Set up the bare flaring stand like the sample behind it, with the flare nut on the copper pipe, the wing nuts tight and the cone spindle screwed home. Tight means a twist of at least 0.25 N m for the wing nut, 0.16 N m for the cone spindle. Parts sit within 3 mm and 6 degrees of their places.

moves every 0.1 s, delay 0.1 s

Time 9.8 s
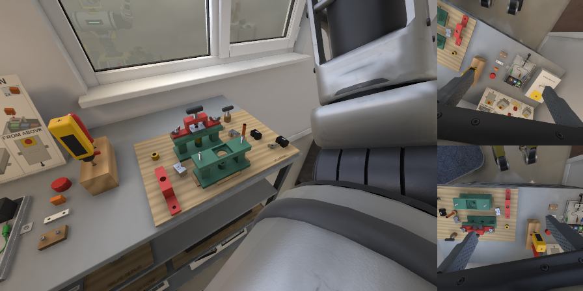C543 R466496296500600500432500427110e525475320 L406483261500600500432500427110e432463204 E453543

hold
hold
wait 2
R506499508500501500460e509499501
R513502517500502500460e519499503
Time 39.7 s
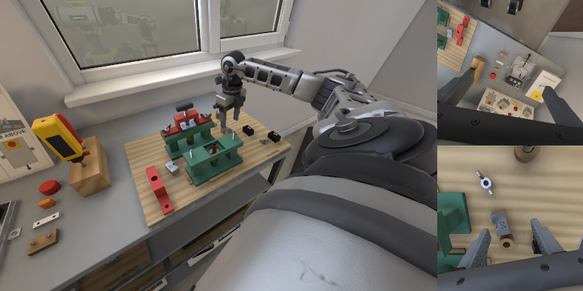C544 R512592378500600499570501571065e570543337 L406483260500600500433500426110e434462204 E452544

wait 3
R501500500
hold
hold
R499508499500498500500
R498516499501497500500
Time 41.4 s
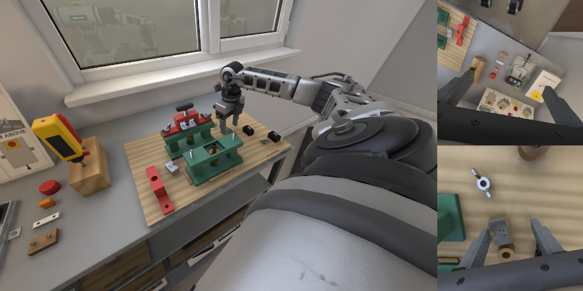C544 R511599378499600500568500573045e570544336 L406483260500600500433500426110e434462204 E452544

R501500501500500500471 L500500500
hold
hold
R500500501
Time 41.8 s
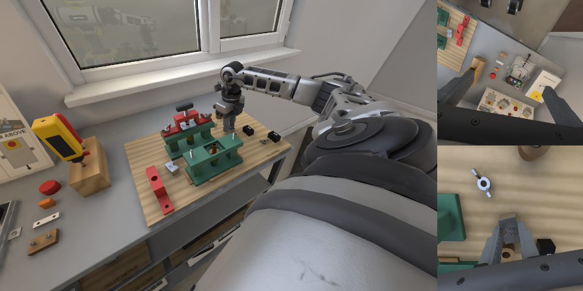C544 R511599378500600500568500573025e570544336 L406483260500600500433500426110e434462204 E452544

R500497503
R499494506
R498495511
R499499514
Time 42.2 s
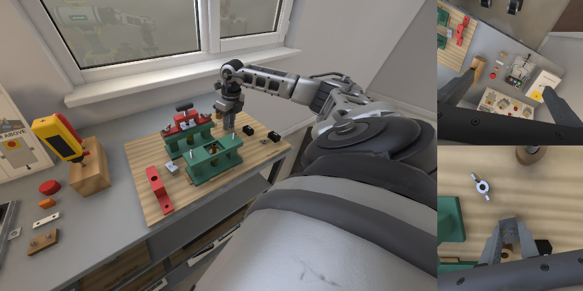C544 R511597381500600500568500573025e568545337 L406483260500600500433500426110e434462204 E452544

R499503511
R500505505
hold
R500501500
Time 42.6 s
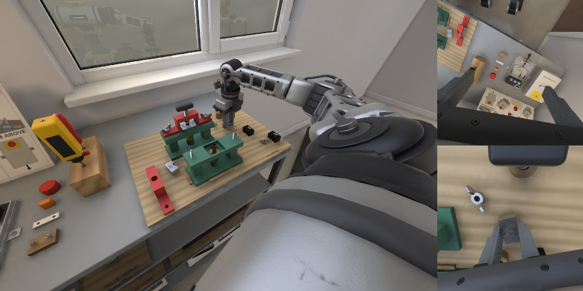C544 R511599384500600500568500573025e566546338 L406483260500600500433500426110e434462204 E452544

hold
hold
R500501500500500500534
hold
hold
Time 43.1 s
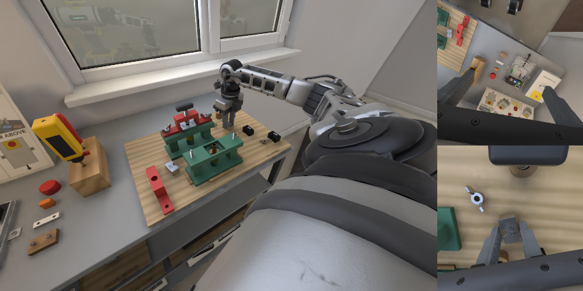C544 R511599384500600500568500573046e566546338 L406483260500600500433500426110e434462204 E452544

hold
R500496500500497500500
R500489500500493500500
R500486500500482500500
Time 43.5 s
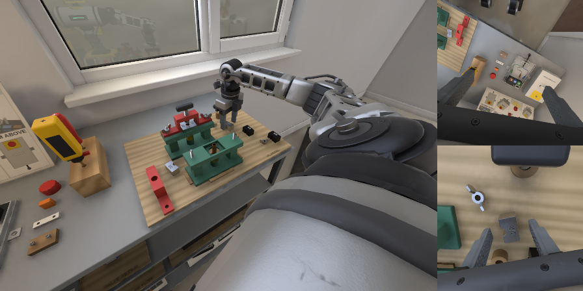C544 R511598384500600500566500575059e566546338 L406483260500600500433500426110e434462204 E452544

R500489500500466500500
R500493500500455500500
R500495500500451499500
R500495500500450499500
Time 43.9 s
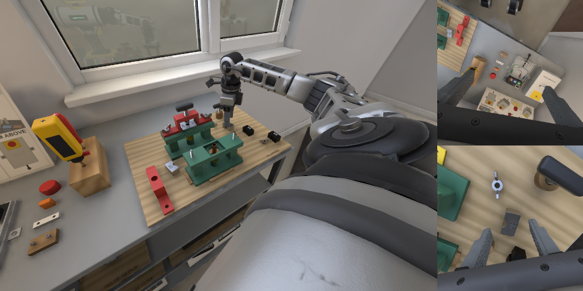C544 R511594384500600500517500599059e566545338 L406483260500600500433500426110e434462204 E452544

R500495500499450500500
R500495500499453500500
R499495501500458500500
R499498500500468500500
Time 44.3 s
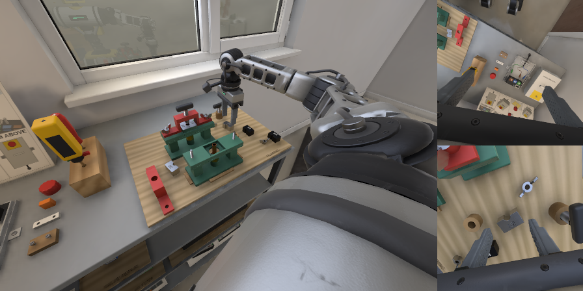C544 R510591384500600500441500581059e566544339 L406483260500600500433500426110e434462204 E452544

R500505500500481500500
R500507500500491500500
hold
hold
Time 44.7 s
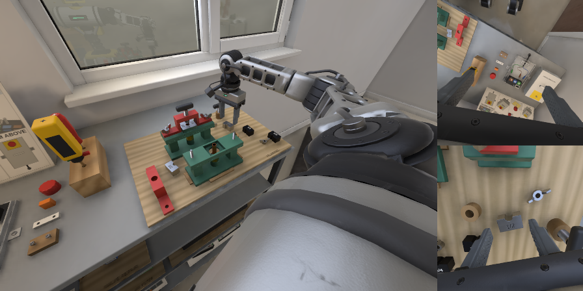C544 R510593384500600500427500568059e566544338 L406483260500600500433500426110e434462204 E452544

hold
R499507500
R499514500
R500516500
R500512500
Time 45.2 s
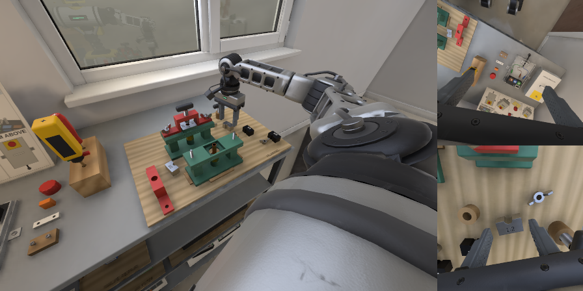C544 R510596384500600500427500568059e565545338 L406483260500600500433500426110e434462204 E452544

R500507500
hold
hold
hold
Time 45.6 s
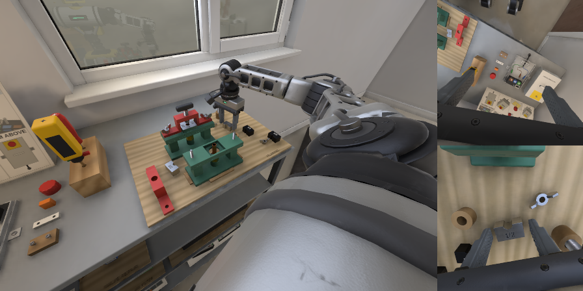C544 R510599384500600500427500568059e565546338 L406483260500600500433500426110e434462204 E452544

R501499500500500501460
R501499500500500501460
R500500500500500500460
R499500500500499499490
R499495500500500500490
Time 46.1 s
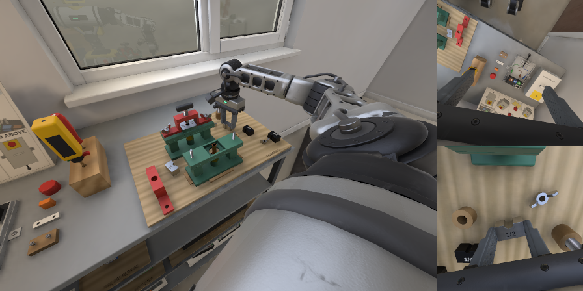C544 R510599384500600500427500568043e566546338 L406483260500600500433500426110e434462204 E452544

R499485500500501500490
R499469500501502500500
R499454497500503500500
R499445490500504500500
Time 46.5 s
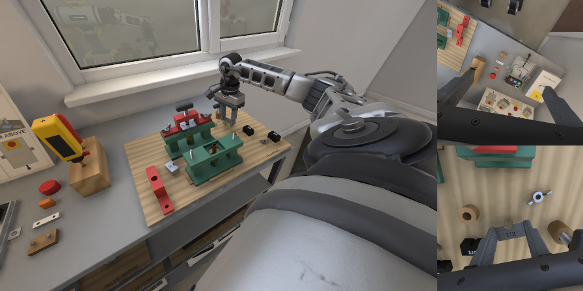C544 R510590384500600500428500570043e565543339 L406483260500600500433500426110e434462204 E452544

R498444483500505500500
R496452472500506500500
R493467458500506500500
R491482448500506500500
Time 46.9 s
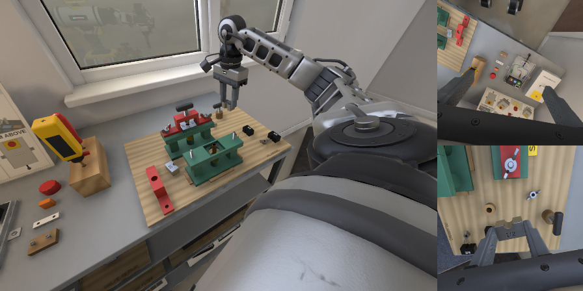C544 R509569377500600501433499574043e566539339 L406483260500600500433500426110e434462204 E452544

R488494444499506500500
R487501442499506500500
R489504441499506500500
R492510448499505500500
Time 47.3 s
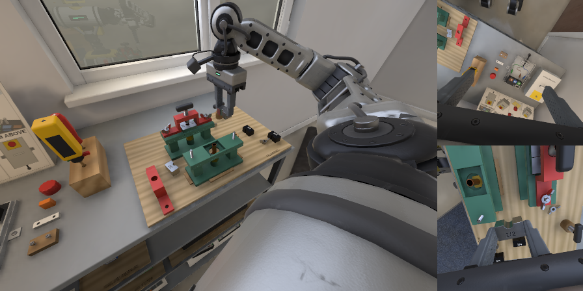C544 R504565353500600502440499580043e569538338 L406483260500600500433500426110e434462204 E452544

R494519461499503501500
R496524477498502501500
R498521490
R499514497
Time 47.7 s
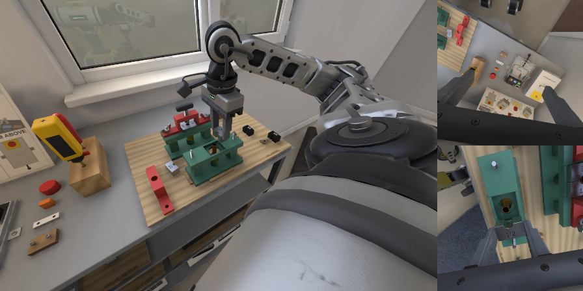C544 R501573335499600500445499583043e571539337 L406483260500600500433500426110e434462204 E452544

R500506500
hold
hold
hold
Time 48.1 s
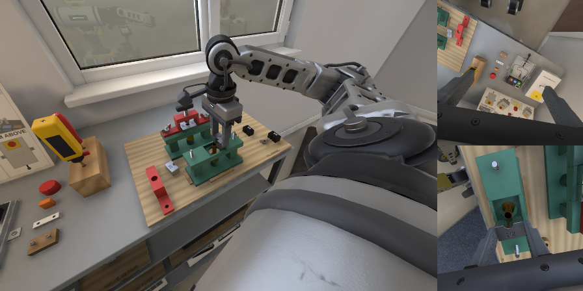C544 R501576335499600500445500583043e572539336 L406483260500600500433500426110e434462204 E452544

R499500500501501499500
R497502499
R496503498
R496503499500501499500
R498503500
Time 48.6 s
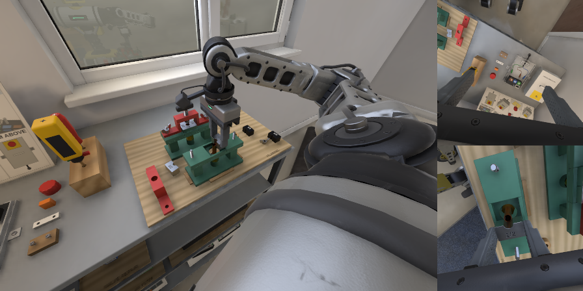C544 R500577335500600501446499584043e569541337 L406483260500600500433500426110e434462204 E452544

R499504500
R500504500
R500504500
R500505501
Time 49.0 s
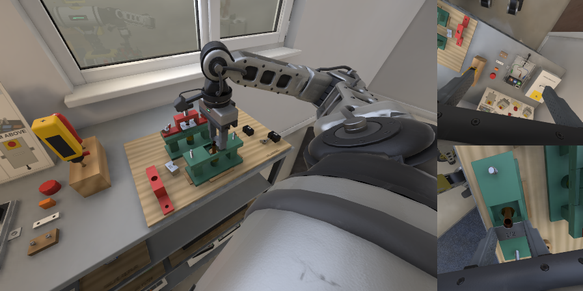C544 R500578335501600501446500584043e569541337 L406483260500600500433500426110e434462204 E452544

R500505501
R500504501
R500504501
R500504501
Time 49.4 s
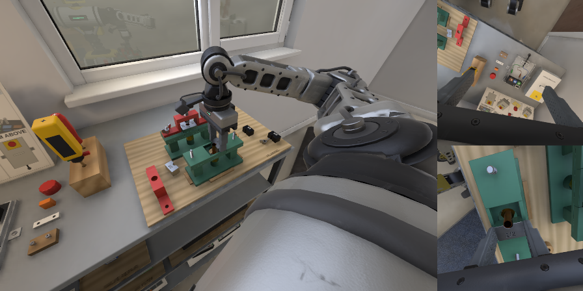C544 R500580335501600501446500584043e570541337 L406483260500600500433500426110e434462204 E452544

hold
R500500501
hold
hold
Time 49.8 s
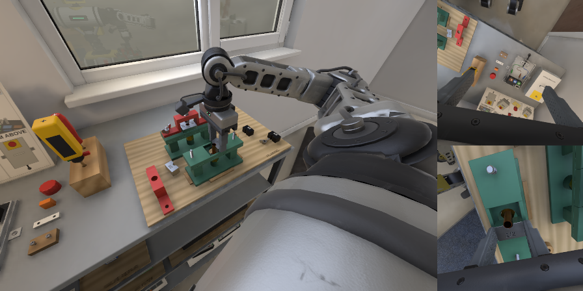C544 R500580335501600501446500584043e570541337 L406483260500600500433500426110e434462204 E452544

hold
hold
hold
R500500500500500500500
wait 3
R500500500500500500528
hold
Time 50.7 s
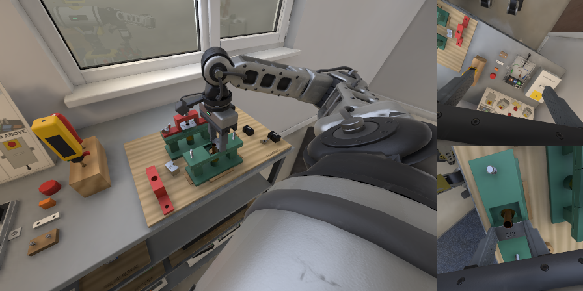C544 R500580335501600501446500584043e570541337 L406483260500600500433500426110e434462204 E452544

hold
hold
R500495500
R500484501
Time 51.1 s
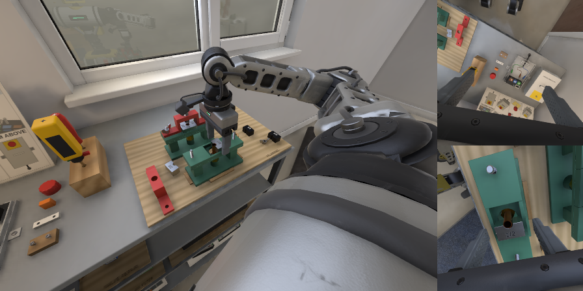C544 R500580335501600501446500584071e570541337 L406483260500600500433500426110e434462204 E452544

R493474499
R476471495500497500500e465501515
R459477491500494500500e450495519
R446489487500492500500e442490517
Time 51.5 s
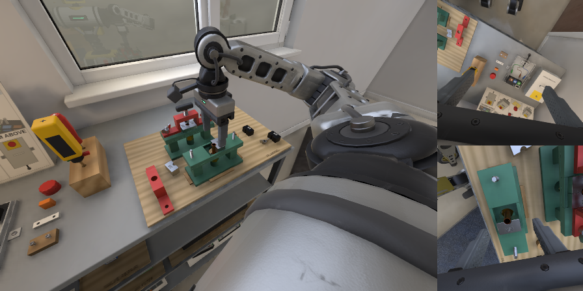C544 R492569333500600501444500583071e556540343 L406482260500600500433500426110e434463204 E452544

R442505486500491500500e444487511
R447524488500490500500e453489505
R459538491500491501500
R477546495500494501500
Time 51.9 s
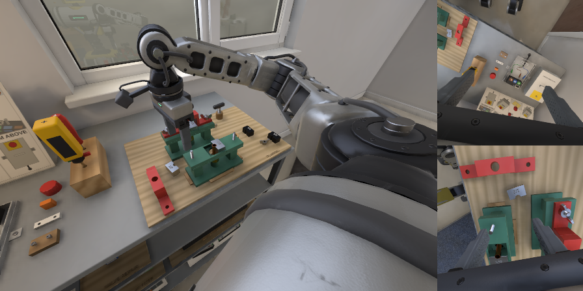C544 R471573328501600501434500575071e538537346 L406483260500600500433500426110e434462203 E452544

R491544497
R498534499500499501500
R500521499
R500510500
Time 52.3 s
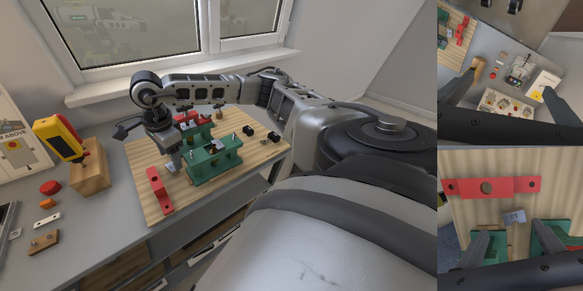C544 R465590327501600501430500571071e534544345 L406483260500600500433500426110e434462203 E452544

hold
hold
R500507499499500501500
R500514498
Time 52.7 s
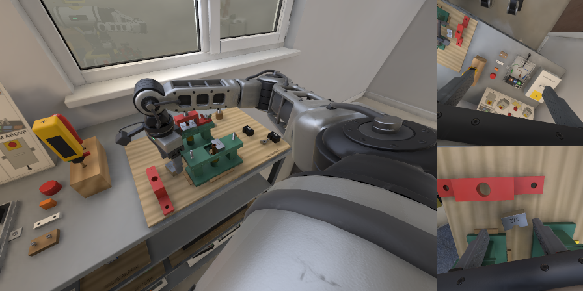C544 R465593327500600501430500571071e534545345 L406483260500600500433500426110e434462203 E452544

R500516499
R500513499
R500507499
R500502500
